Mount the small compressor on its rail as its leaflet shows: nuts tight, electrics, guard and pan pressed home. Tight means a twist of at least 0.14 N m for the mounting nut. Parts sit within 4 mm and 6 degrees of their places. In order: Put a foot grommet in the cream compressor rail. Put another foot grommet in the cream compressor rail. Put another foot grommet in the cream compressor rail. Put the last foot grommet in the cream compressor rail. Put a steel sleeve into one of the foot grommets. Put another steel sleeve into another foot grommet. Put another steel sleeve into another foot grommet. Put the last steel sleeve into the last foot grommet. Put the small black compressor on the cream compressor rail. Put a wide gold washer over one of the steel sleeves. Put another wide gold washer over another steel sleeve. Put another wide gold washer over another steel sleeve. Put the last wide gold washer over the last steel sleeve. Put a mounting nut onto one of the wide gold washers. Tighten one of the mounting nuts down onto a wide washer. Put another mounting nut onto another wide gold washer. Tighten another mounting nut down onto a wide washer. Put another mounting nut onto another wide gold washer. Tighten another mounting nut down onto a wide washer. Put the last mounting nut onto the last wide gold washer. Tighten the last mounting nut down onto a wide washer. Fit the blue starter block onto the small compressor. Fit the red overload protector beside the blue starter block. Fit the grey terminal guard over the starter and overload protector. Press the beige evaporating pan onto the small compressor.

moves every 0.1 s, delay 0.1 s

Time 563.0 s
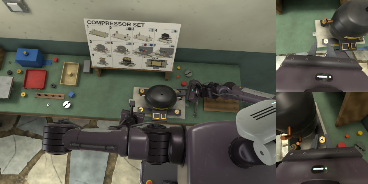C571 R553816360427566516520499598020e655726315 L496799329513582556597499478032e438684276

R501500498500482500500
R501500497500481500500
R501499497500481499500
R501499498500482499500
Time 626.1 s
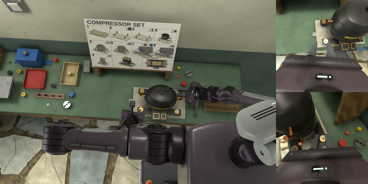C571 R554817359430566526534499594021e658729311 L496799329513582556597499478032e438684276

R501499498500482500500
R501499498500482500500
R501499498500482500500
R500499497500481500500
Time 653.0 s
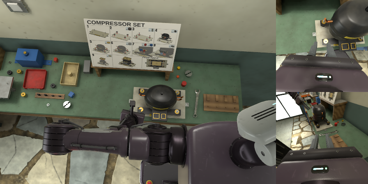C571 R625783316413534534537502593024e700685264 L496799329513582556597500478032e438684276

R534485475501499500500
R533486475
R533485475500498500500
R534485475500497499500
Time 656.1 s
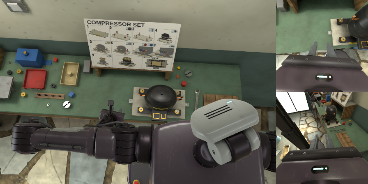C571 R629768292411540523525500597024e663659255 L466799330513582556598500478032e404684278

R498499499 B499561500
B499561500
B499561501
B499559501
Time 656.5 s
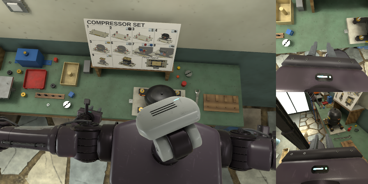C571 R601768293411540523525500597024e635659256 L438799331513582556597500478032e377684278

B499555500
B499550500
B500544500
B500537500
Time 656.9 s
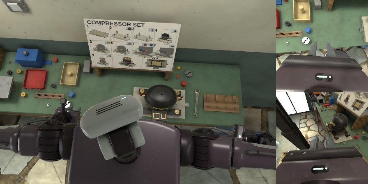C571 R576767294411540523525500597024e613659257 L413799332513582556598499478032e354684279

B500530500
B500522500
B500513500
hold
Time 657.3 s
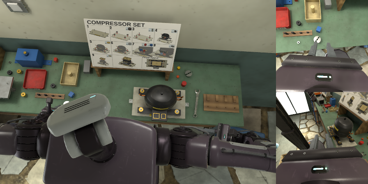C571 R564767294412540523525500597024e602659257 L401799332513582556598499478032e343684280

hold
hold
hold
hold
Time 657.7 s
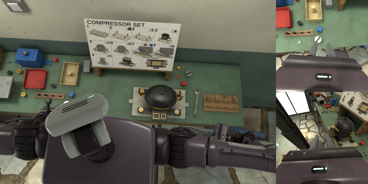C571 R565768294411540523525500597024e602659257 L402799332513582556598500478032e344684279

hold
L493502501502499499497
L489505504505498499500
L481509508509496499500
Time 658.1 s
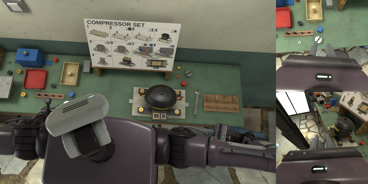C571 R565768294411540523525500597024e602659257 L400800333513581558598499479032e344685280

L473513511512495498500
L468518511513494498500
L467521511513494498500
L469525510512495499500
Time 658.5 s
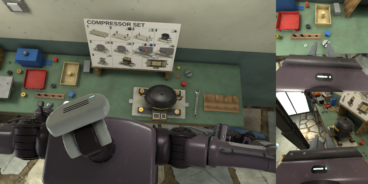C571 R565768294411540523525500597024e602659257 L388807338510569572599500487032e345695281

L472528509510495499500
L474528508509495499497
L476526507508496500500
L482519505506497500497
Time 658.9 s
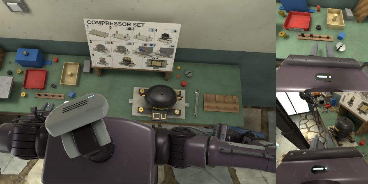C571 R565768294411540523525500597024e602659257 L375819343506557582600499493026e351710283

L489512503503498500500
L495506501
hold
hold
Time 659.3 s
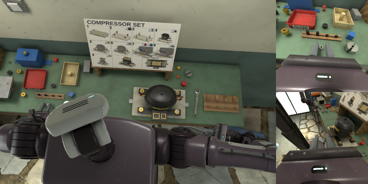C571 R565768294411540523525500597024e602659257 L371824344504553584600499495023e353715283

hold
L499500501501500500503
L499502503
L499504503
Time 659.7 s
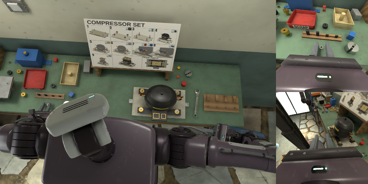C571 R565768294411540523525500597024e602659257 L371824345504553585600499495023e353715283

L499504502
L500505500500500500497
L500505499
L500504499
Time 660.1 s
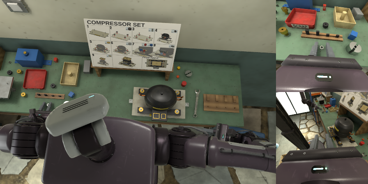C571 R565768294411540523525500597024e602659257 L371827346504553585600499495026e354717283

L499502499
hold
hold
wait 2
L500501499499500500497
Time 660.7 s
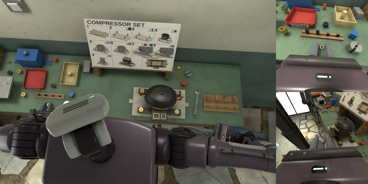C571 R565768294411540523525500597024e602659257 L371827346504553585600500495023e355718283

hold
L500501499500500500497
hold
L501501499500500500497
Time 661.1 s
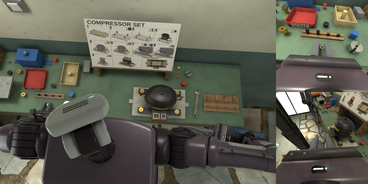C571 R565768294411540523525500597024e602659257 L371827346504553585600500496018e355718283

hold
L500501499499500499497
hold
L499501499500500500497
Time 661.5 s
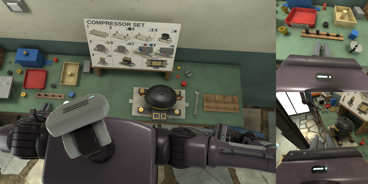C571 R565768294411540523525500597024e602659257 L371827346504553585600499496013e355718283

hold
hold
hold
L500495499
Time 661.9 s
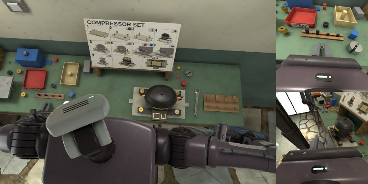C571 R565768294411540523525500597024e602659257 L371827346504553585600500496012e355718283

L503488498
L509479498500502500500
L518474496500504500500
L529475496500505500500
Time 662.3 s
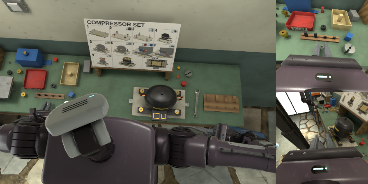C571 R565768294411540523525500597024e602659257 L375819345506553584600500493012e351711283

L537480498500507500500
L541482499501509500500
L542483498501510499500e499495505
L543485498500510499500
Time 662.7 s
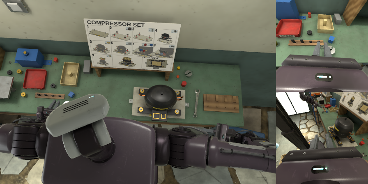C571 R565768294411540523525500597024e602659257 L393811344517553583598500480012e349707284

L543488500500511500500
L543492502500513500500
L544495505500514500500
L545498506500515499500
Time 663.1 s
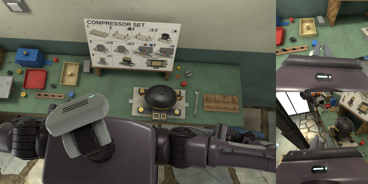C571 R565768294411540523525500597024e602659257 L411807345530553579594500465012e350707285

L546499505500516499500
L545498505500516500500
L544498505500515500500
L545498505500515499500e508509517
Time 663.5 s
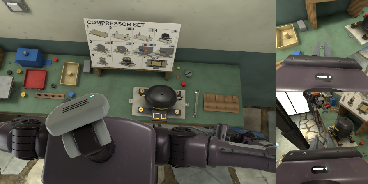C571 R565768294411540523525500597024e602659257 L434806348550553569581500441012e353711290

L545498506500516499500e510509520
L544498506500516500500
L544499505500515500500
L544499505500515500500
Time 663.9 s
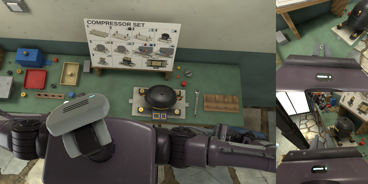C571 R565768294411540523525500597024e602659257 L455806351565553555565500424012e358716299

L544498504500516500500
L543499505500515500500
L543500505500513500500
L543501507500511500500
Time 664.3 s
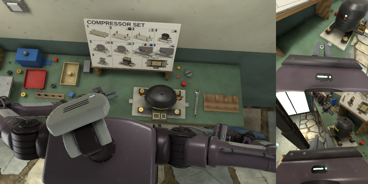C571 R565768294411540523525500597024e602659257 L475806354576553539546500411012e367721309

L542502509500509500500
L541503510500507500500e532510524
L541504511500505500500
L539505510500504500500
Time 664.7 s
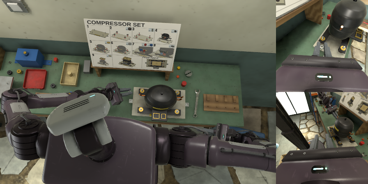C571 R565768294411540523525500597024e602659257 L494808359580553530536500407012e381726319

L536505509500503500500
L526505506
L515503503
L505502501500500500500
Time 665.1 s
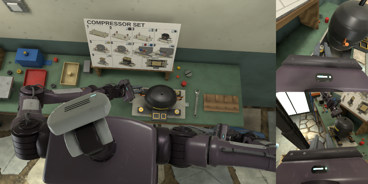C571 R565768294411540523525500597024e602659257 L507810362580553528533500406012e392730322

hold
hold
hold
hold
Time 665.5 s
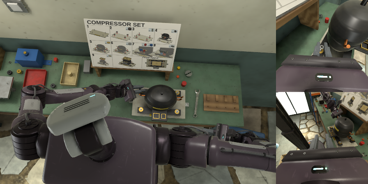C571 R565768294411540523525500597024e602659257 L507810362580553528533500406012e392730322

hold
L499500500
L498501501
L498501501
L498502500
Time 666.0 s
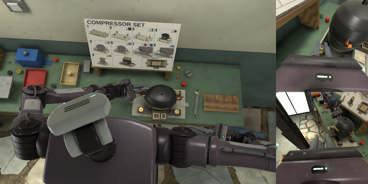C571 R565768294411540523525500597024e602659257 L507811363580553528533500406012e392730322

hold
L499501498
hold
L499500499
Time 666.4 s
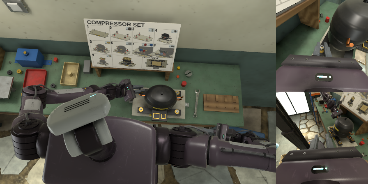C571 R565768294411540523525500597024e602659257 L507812363580553528533500406012e393730322

hold
hold
hold
hold
L498499499
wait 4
L499500500
L499501500
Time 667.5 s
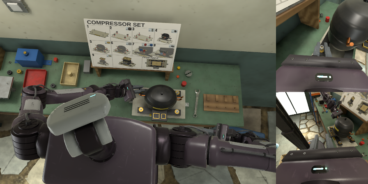C571 R565768294411540523525500597024e602659257 L506812363580553528533500406012e393730322

L499501499
L499502499
L499503499
L499502499
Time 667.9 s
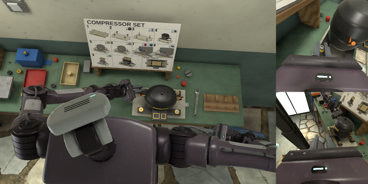C571 R565768294411540523525500597024e602659257 L506813363580553528533500406012e393731322

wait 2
L499500499
hold
L499501498
L500502498
L500503498
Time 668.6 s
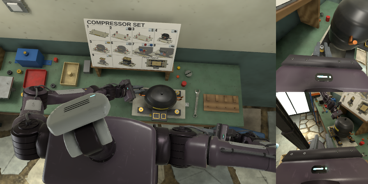C571 R565768294411540523525500597024e602659257 L507813363580552528533500406012e394731322

L499503499
hold
hold
hold
L498500499500495500500
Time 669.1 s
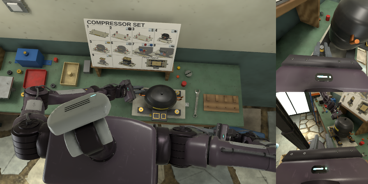C571 R565768294411540523525500597024e602659257 L507815363580553528533500406012e394732322

L497500499500489500500
L497501499500485500500
L497501499500483500500
L497501499500485500500
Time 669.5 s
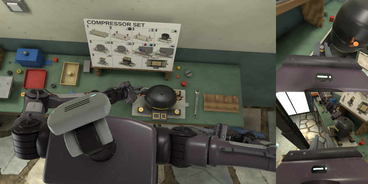C571 R565768294411540523525500597024e602659257 L507815363574553542549500413012e394736316

L498502499500488500500
L498502499500493500500
hold
L498500498
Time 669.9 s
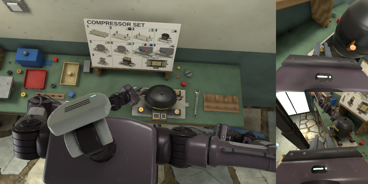C571 R565768294411540523525500597024e602659257 L506816364567552552561500421013e396739314

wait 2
L498501499
hold
L498502498499504501500
L498502498499510501500
